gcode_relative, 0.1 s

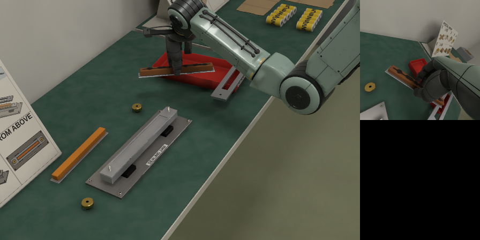R 690 47 962, 0 1 -100, 80 -60 -1, 14, tips 19 41 148, 30 74 150, 8 74 149, -13 52 68. Camera -263 871 1737, 60 -52 -61, -68 -74 -4

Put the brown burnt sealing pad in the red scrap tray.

G91 G1 X7.1 Y-14.0 Z-0.6 A-0.3 B0.1 C-3.4 S0.5
